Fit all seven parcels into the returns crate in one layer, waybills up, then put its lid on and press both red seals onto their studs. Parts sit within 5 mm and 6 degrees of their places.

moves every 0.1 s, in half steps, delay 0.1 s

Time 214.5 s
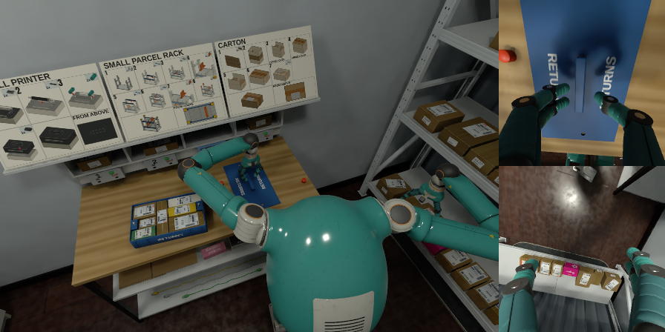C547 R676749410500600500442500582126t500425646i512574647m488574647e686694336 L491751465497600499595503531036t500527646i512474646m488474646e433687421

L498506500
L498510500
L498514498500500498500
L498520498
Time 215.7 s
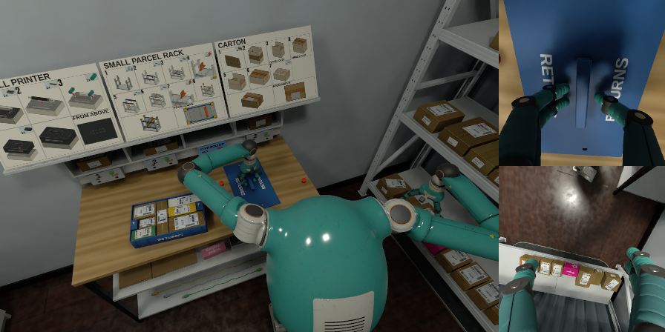C547 R676749410500600500442500582126t500425646i512574647m488574647e686694336 L490760465498600499595502531036t500527646i512474646m488474646e433692420

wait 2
L500500498t500495500i500505500m500505500
L501500496
Lt500495500
Lt500495500i500505500m500505500
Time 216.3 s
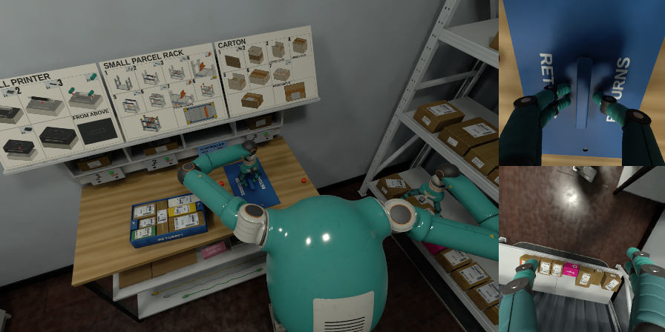C547 R676749410500600500442500582126t500425646i512574647m488574647e686694336 L490761464498600499595502531030t500524646i512477646m488477646e432692420

Lt500495500i500504500m500505500
Lt500495500i500504500
Lt500495500i500505500m500505500
Lt500500499m500505500
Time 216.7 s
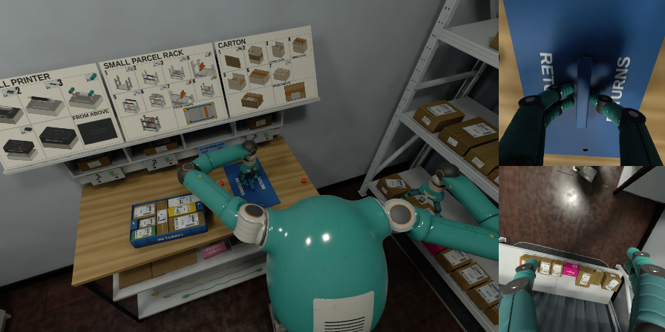C547 R676749410500600500442500582126t500425646i512574647m488574647e686694336 L490761464498600499595502531019t500519646i512482646m488482646e432692420

Lt500501500i500505500m500505500
Lt500496499i500501500m500501500
L502500500t500484495i500508497m500508497
Lt500475488i500515493m500515493
Lt500472485i500520490m500520490
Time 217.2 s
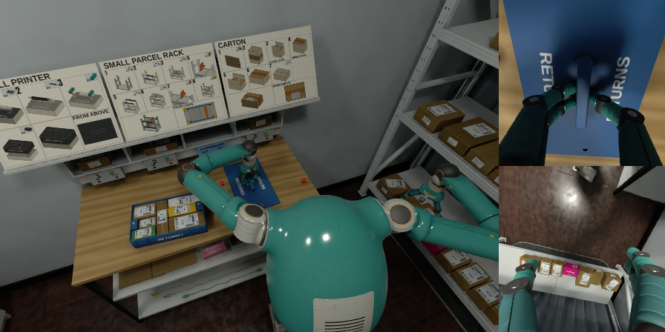C547 R676749410500600500442500582126t500425646i512574647m488574647e686694336 L490761464498600499595502531014t500516646i512485647m488485647e432692420

Lt500474486
Lt500474486i500520491m500521491
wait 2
L500494500
L500490500
L500484498
L501480496
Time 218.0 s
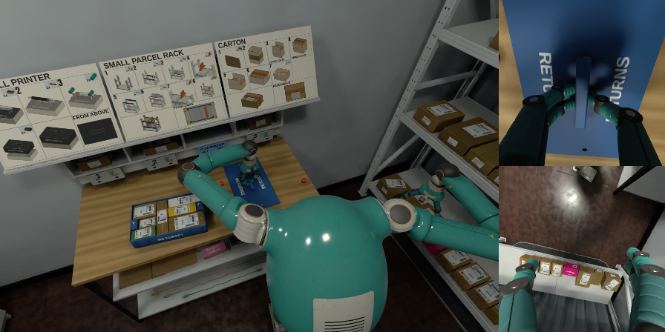C547 R676749410500600500442500582126t500425646i512574647m488574647e686694336 L490760464498600499595502531012t500515645i512486646m488486646e432692420

L503472496
L503468496
L503468496
L499474496
